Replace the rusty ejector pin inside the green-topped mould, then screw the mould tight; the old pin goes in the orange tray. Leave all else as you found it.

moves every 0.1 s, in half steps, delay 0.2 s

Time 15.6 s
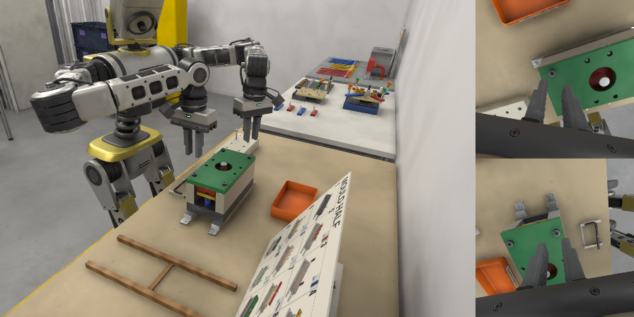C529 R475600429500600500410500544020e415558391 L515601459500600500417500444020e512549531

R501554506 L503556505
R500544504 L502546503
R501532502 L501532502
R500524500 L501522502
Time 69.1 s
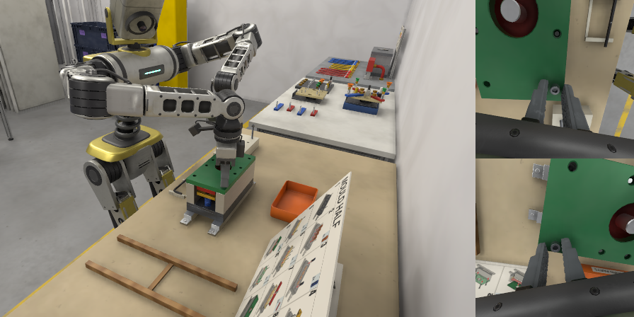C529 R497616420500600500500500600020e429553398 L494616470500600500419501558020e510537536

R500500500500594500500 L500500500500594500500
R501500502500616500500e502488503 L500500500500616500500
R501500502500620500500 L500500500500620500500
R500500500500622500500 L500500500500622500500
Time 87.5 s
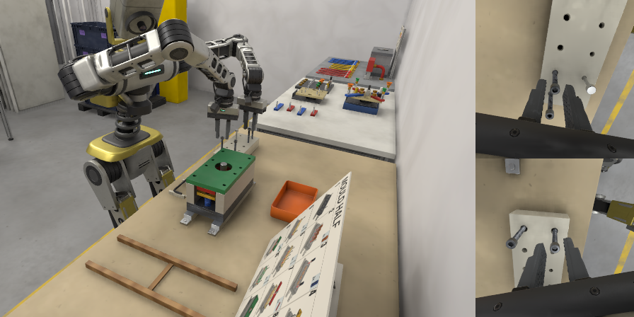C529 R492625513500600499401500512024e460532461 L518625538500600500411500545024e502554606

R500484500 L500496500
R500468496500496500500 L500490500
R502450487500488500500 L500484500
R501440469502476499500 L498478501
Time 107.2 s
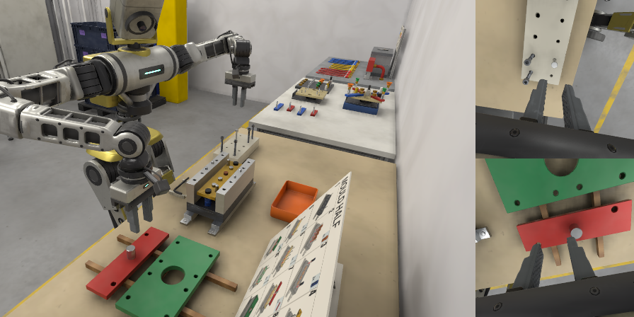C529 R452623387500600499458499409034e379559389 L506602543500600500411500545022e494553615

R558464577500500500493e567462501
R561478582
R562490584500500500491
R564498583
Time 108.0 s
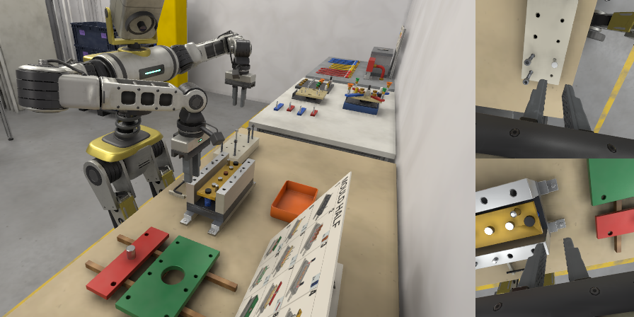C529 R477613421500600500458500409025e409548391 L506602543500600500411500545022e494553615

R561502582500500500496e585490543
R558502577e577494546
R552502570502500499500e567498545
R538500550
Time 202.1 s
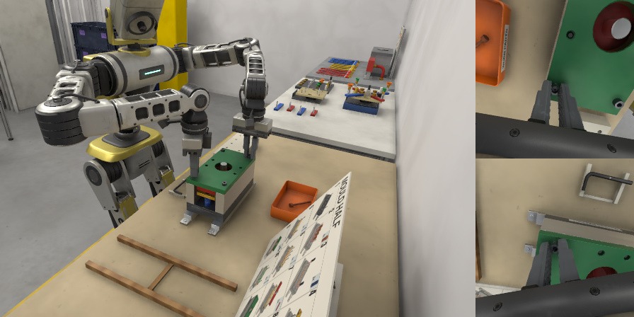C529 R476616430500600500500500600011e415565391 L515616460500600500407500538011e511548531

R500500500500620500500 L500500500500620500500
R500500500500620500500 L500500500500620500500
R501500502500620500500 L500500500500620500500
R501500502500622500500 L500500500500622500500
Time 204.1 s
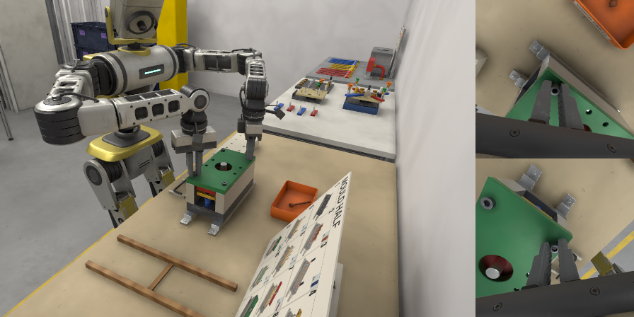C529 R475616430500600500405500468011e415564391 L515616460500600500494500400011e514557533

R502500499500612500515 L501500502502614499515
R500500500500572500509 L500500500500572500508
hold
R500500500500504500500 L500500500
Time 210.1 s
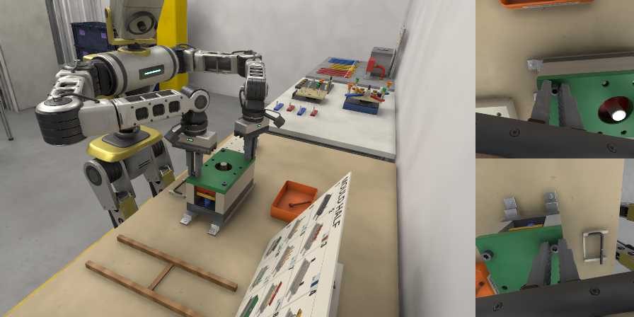C529 R476616430500600500410500544011e415565391 L515617460500600500426500433012e514559532

hold
hold
R500500500500500500500
R500500500500492500500 L500500500500492500500
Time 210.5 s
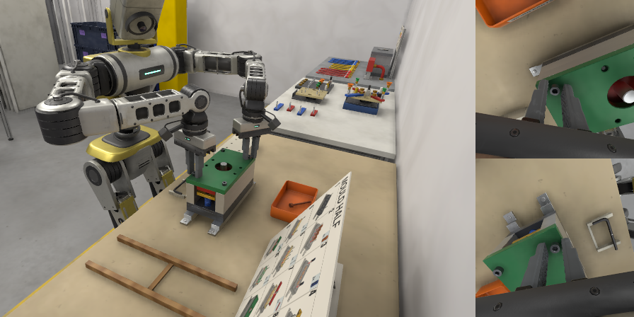C529 R476616430500600500421500562020e415564391 L515616460500600500413500451020e514560532

R500500500500450500500 L500500500500450500500e499488498
R500500500500406500500 L500500500500406500500
R500500500500384500500 L500498500500384500500
R500500500500380500500 L500500500500380500500
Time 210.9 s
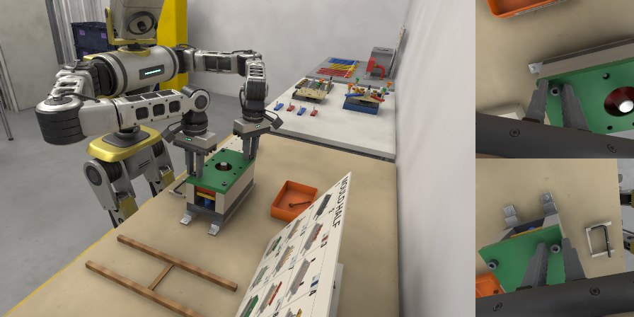C529 R476616430500600500409500540020e415564391 L515617460500600501428500431020e514559532

R500500500500378500500 L500500500500378500500
R500500500500378500500 L500500500500378500500
R500500500500380500500e500498500 L500500500499380498500
R500500500500380500500 L500500500499380498500
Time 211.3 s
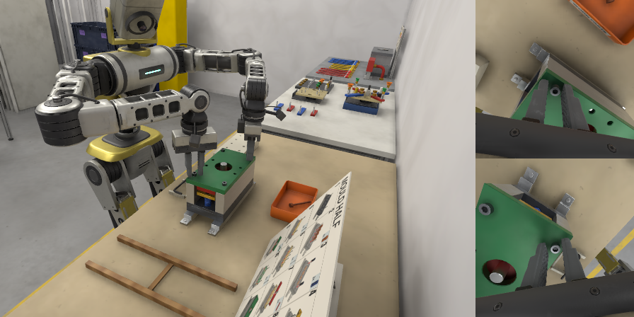C529 R476616430500600500411500454020e415565391 L515617460500600500509500400020e513557532

R500500500500380500500 L500500500500380500500
R500500500500378500500 L500500500498380501500
R500500500500378500500e503496501 L500500500500378500500
R500500500500380500500 L500500500500378500500
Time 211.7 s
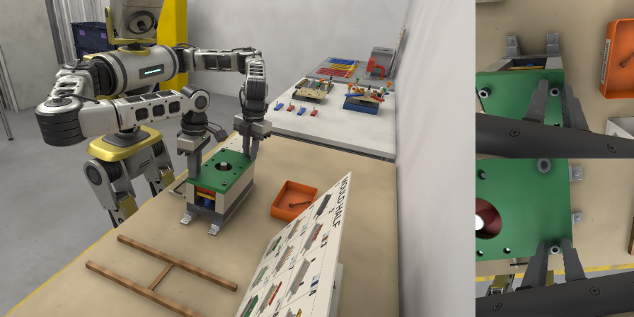C529 R476616430500600500480500402020e415565391 L515617460500600500583500444020e513556532

R500500500500380500500 L499498498500380500500
R500500500500380500500 L500498500500380500500e498486501
R500500500500378500500 L500500500500380500500
R498500501500378500500 L500502500500380500500
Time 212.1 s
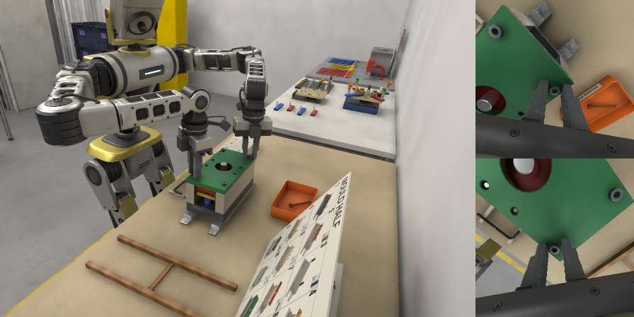C529 R476616430500600500564500423020e415565391 L515616460500600500595500530020e513555532

R498500501500380500500 L500500500500378500500
R500500500500380500500e500498500 L500500500500378500500
R500500500500380500500 L500500500500380500500
R500500500500380500500 L500500500500380500500
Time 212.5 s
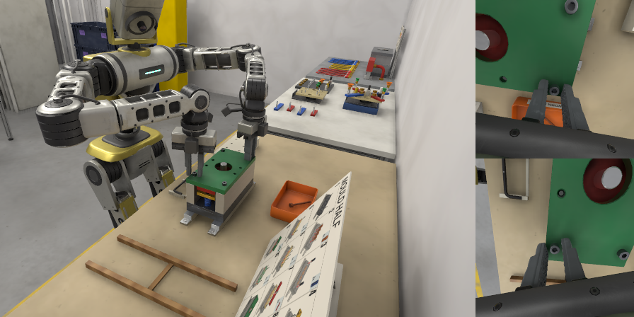C529 R476616430500600500600500502020e415565391 L515616460500600500536500593020e513553532

R500500500500378500500 L500500500500380500500
R502500499500378500500e500494500 L500500500500380500500e495484496
R499500498500380500500 L500500500500378500500
R500500500500388500480 L500500500500386500480
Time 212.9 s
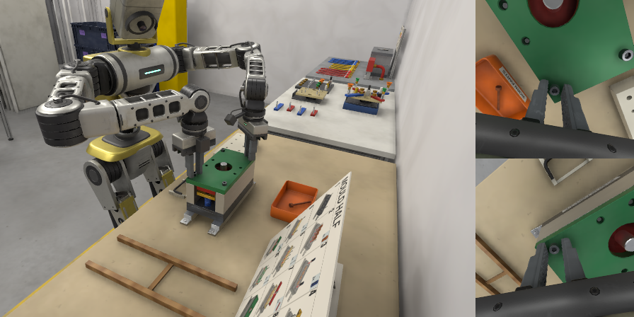C529 R476616430500600500561500580020e415566391 L515617460500600500450500587020e512551532

R500500500498428501500 L500500500500430500500
L500500500500474500500
R500500500500496500500
hold
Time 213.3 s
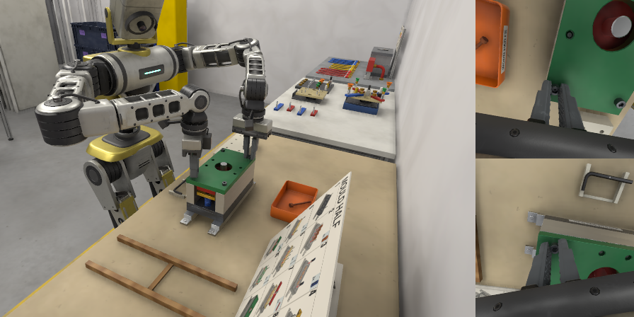C529 R476616430500600500500500600012e415565391 L515617460500600500408500539012e512548531

hold
R500500500500550500500 L500500500500550500500
R500500500500600500500 L500500500500600500500
R500500500500620500500 L500500500500620500500
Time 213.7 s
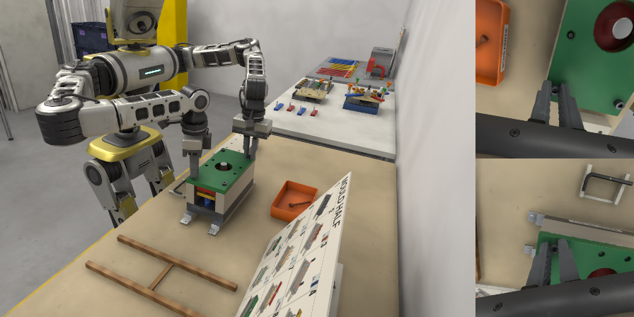C529 R476616430500600500504500600012e415565391 L515617460500600500409500542012e512548531

R500500500500620500500e503494501 L500500500500620500500
R500500500500620500500 L500500500500620500500
R500500500500620500500 L500500500500620500500
R500500500500622500500 L498500501500622500500
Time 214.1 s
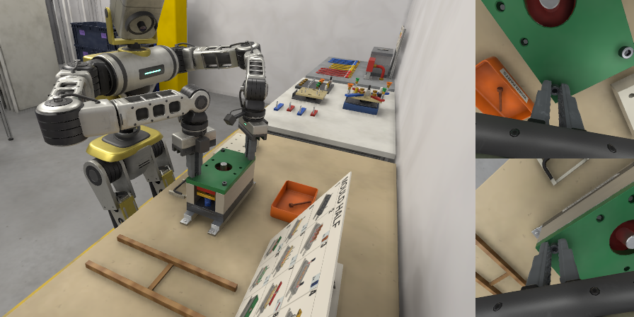C529 R476616430500600500579500561012e415565391 L515617460500600500474500596012e512551532

R500500500500622500500 L498500501500622500500
R500500500500620500500 L498500501500620500500
R500500500500620500500e500498500 L498500501500620500500
R500500500500622500500 L499500503500622500500
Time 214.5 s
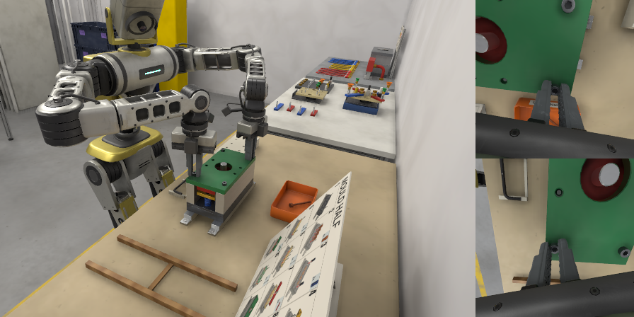C529 R476616430499600500597501476012e415565391 L515617460500600500559500581012e513554532

R501500502500622500500 L499500503500622500500
R500500500500620500500 L499498503502620499500
R500500500500620500500e500496500 L501498502502620499500
R500500500500622500500 L501498502500620500500
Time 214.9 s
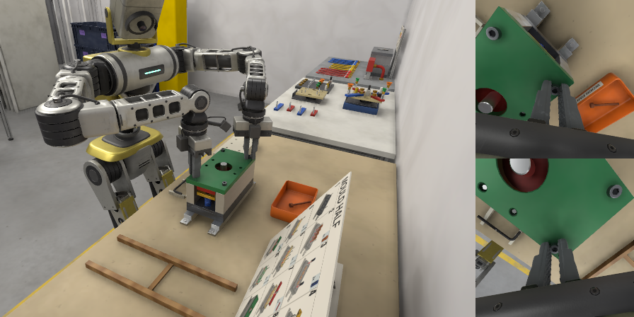C529 R476616430500600500542501409012e415565391 L515617460500600499600500504012e513556532

R500500500500622500500 L501498502500620500500
R501500502500620500500 L501498502500620500500
R500500500500620500500e503494501 L501498502500622500500
R500500500500620500500 L501498502500622500500e500500500
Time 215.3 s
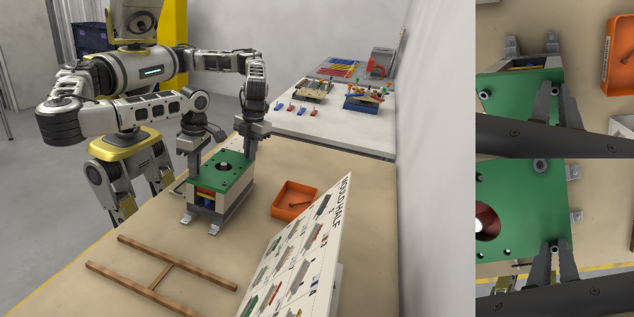C529 R476616430500600501455500411012e415565391 L515617460500600500566500425012e513557532

R500500500500620500500 L501498502500620500500
R500500500500622500500 L501498502499620498500
R500500500500622500500 L503498501499620498500
R500500500500620500500 L503498501500620500500
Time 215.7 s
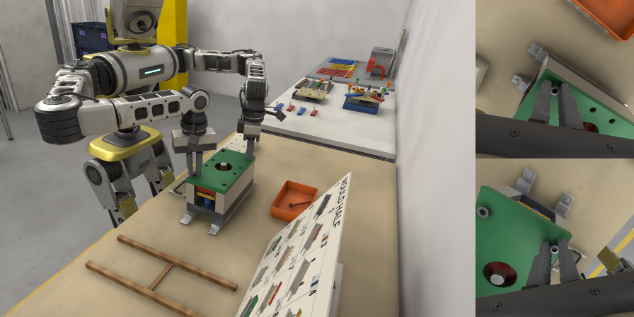C529 R476616430500600500402500478012e415564391 L515617460499600500482500402012e514558532

R500500500500612500515 L502498499500612500514
R500500500500572500508 L502498499500572500508
hold
R500500500500504500500 L498502501502504499500
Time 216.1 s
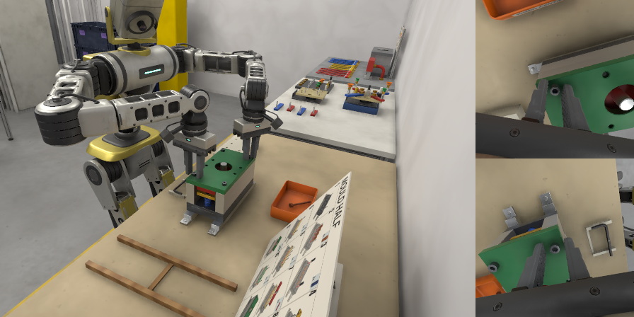C529 R476616430500600500418500558027e415565391 L515616460500600500416499446026e514559532

R500500500500492500500 L498500501502492499500
R501500502500450500500 L500500500500450500500
R501500502500404500500 L500500500500406500500
R502500499500384500500 L500500500500384500500
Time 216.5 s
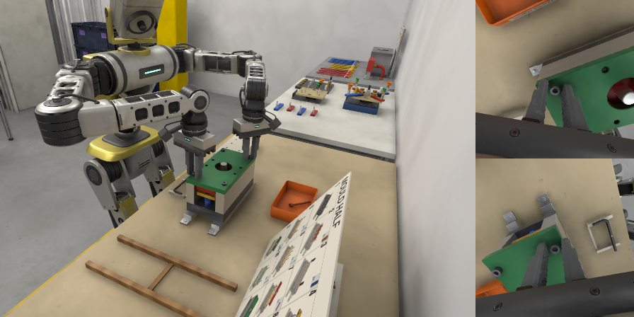C529 R476617430500600500417500556020e415565391 L515616460500600501416500445020e514559532

R501500497500380500500e500494500 L500500500499380498500e499486503
R500500500500380500500 L500500500500378500500
R498498501500380500500 L500500500500378500500
R500500500500378500500 L500500500500380500500
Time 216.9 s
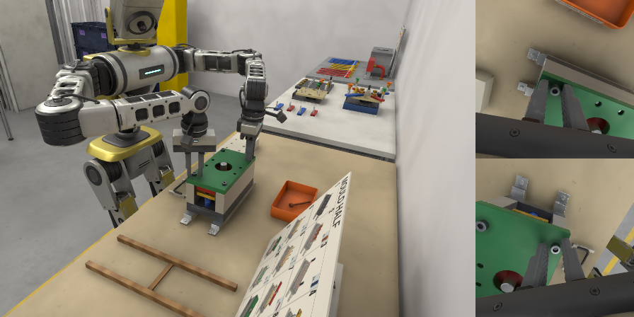C529 R476617430500600500403500475020e415565391 L515617460500600500486500401020e514558532

R500500500499378498500 L500500500500380500500
R500500500499380498500 L500500500500378500500
R500500500500380500500e500496500 L500500500500378500500
R500500500500378500500 L500500500499380498500
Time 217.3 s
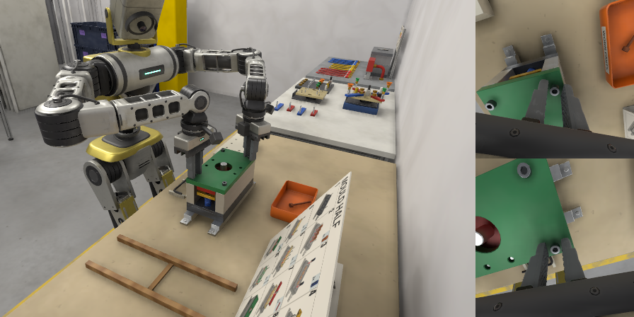C529 R476616430501600500459500409020e415565391 L515617460500600500569500427020e513557532

R500500500500378500500 L500500500499380498500
R498500501500380500500 L500500500500380500500
R500500500500380500500 L500498500500380500500
R500500500500380500500e503494501 L500500500500378500500
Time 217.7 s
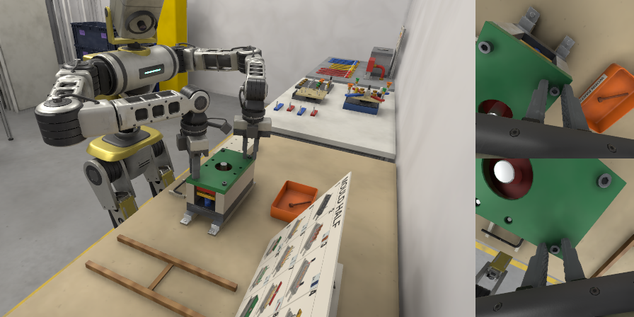C529 R476617430500600500546500411020e415565391 L515617460500600500600500508020e513555532

R500500500500380500500 L500500500500378500500
R500498500500378500500 L500500500500380500500
R500500500500378500500 L500500500500380500500e497484499
R500500500500380500500 L500500500500380500500
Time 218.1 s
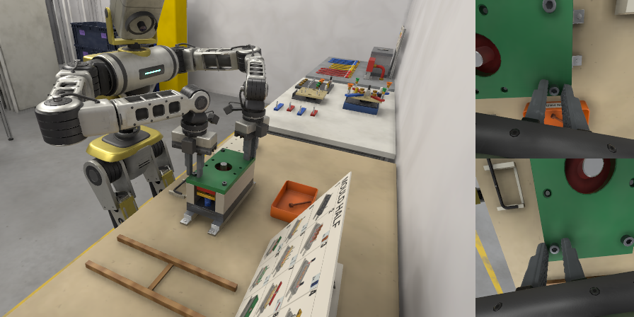C529 R476616430500600500598500479020e415565391 L515617460500600500556500583020e513554532

R500500500500380500500 L500500500500380500500
R500500500500378500500 L499500498500378500500
R500500500500378500500 L500500500500378500500
R500500500500380500500e503496501 L500500500500380500500
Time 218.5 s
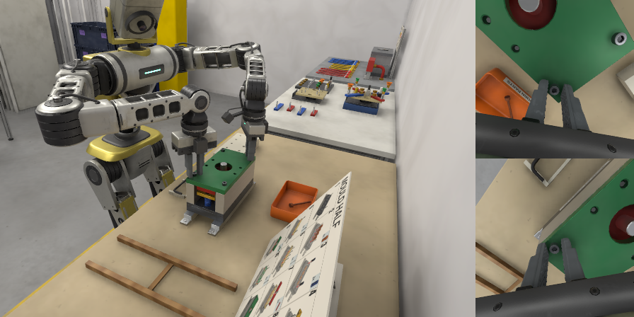C529 R476616430500600500577500564020e415565391 L515617460500600500470500596020e512551532

R500500500500388500480 L500500500500388500480
R500500500500430500500 L500498500500430500500
R500500500500474500500 L500498500500474500500
hold
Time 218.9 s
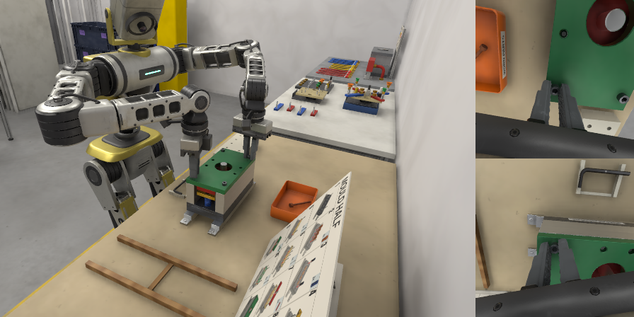C529 R476616430500600500505500600012e415565391 L515617460500600500409500543012e512550531

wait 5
L500496500
hold
hold
R500500500500550500500 L500496500500550500500
R500500500500600500500 L500496500500598500500
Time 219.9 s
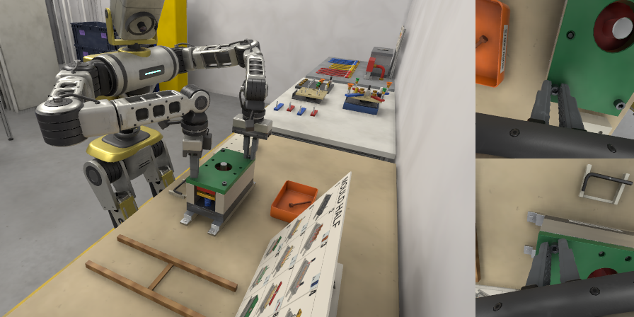C529 R476616430500600500500500600012e415565391 L515617460500600500408500538012e512549531

R500500500500618500500 L500496500500618500500
R500500500500620500500e500494500 L500496500500620500500e502504499
R500500500500620500500 L500496500500622500500
R500500500500620500500 L500496500500622500500
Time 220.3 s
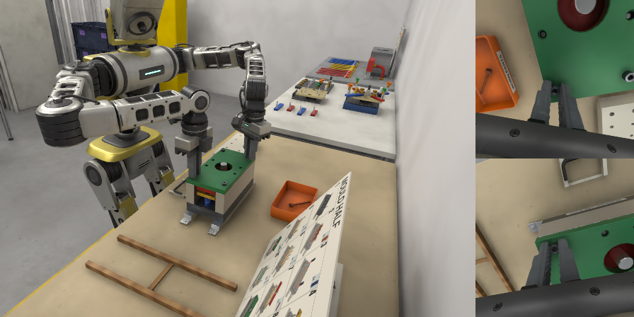C529 R476616430500600500555500584012e415566391 L515617460500600500443500582012e512551532

R501500502500620500500 L500496500500620500500
R501500502500622500500 L498496501500620500500
R501500502500622500500 L498496501500620500500
R501500502500620500500e503494501 L498496501500622500500
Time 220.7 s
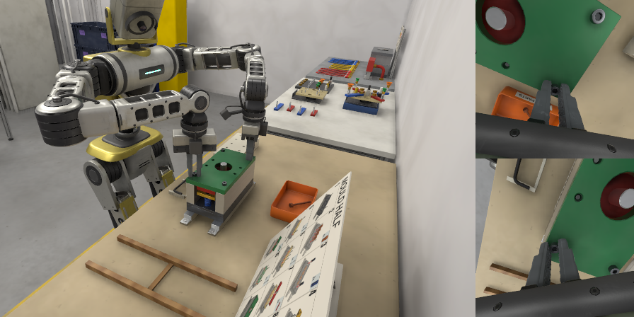C529 R476617430500600500600500510012e415565391 L515617460500600500529500596012e513553532

R501500502500620500500 L498496501500622500500
R501500502500622500500 L499496503500620500500
R501500502500622500500 L499496503500620500500
R503500501500620500500 L501496502500622500500
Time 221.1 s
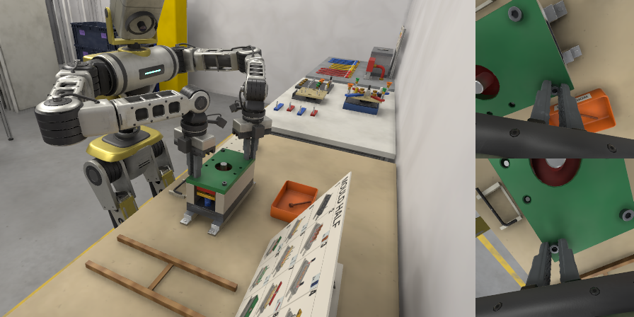C529 R475617430500600500570500428012e415565391 L515617460500600500593500537012e513555532

R503498501500620500500 L501496502500622500500
R503498501499620498500e503494501 L501496502500620500500
R503498501499620498500 L501496502500620500500
R502498499499622498500 L501496502500620500500
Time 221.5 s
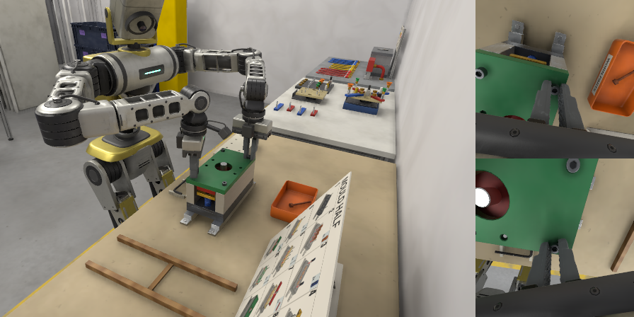C529 R475617430500600500488500401012e415566391 L515617460500600500587500450012e513557532

R502498499500622500500 L501496502500620500500e500498500
R502498499500620500500 L501496502500622500500
R502498499499620498500 L501496502499622498500
R502498499499622498500 L503496501499620498500
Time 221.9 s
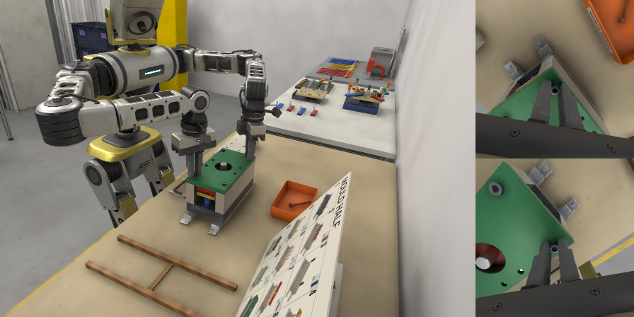C529 R475617430500600500415500448012e415565391 L515617460499600500516500401012e514558533

R502498499500622500500e503496501 L503496501500620500500
R502498499500612500514 L501496502502614499515
R500498500500572500510 L501496502502574499509
L500498500500528500500
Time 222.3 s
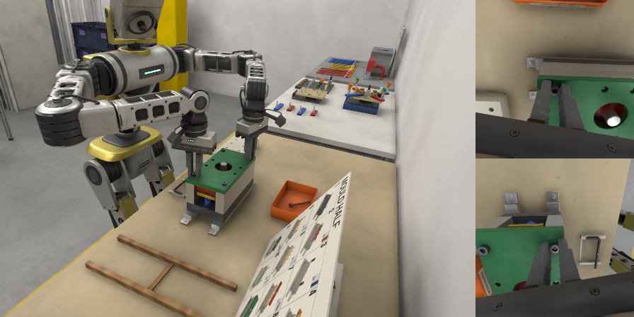C529 R476617430500600500406500534012e415565391 L515617460499600500433499425012e514559533

R500500500500504500500
R500500500
hold
hold
